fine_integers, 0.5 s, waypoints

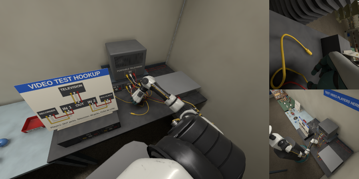R 407 -336 53, 42 11 -90, -41 91 -8, 7, tips 15 31 124, 16 63 125, 6 43 74, -10 40 65, -21 39 59. Base. Head -38 45. Camera 67 -55 669, 53 -43 -73, -62 -79 1
40707,-33597,5267,-5957,26270,178,738,1496,3066,12351,1565,6280,12465,627,4328,7372,-979,4038,6543,-2092,3893,5931,0,0,0,-6668,7897

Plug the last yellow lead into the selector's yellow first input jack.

39426,-34173,2893,-6613,26145,316,328,1539,3223,12355,1582,6075,12458,610,4359,7378,-985,3987,6582,-2081,3902,5914,3,12,-2,-6662,7898
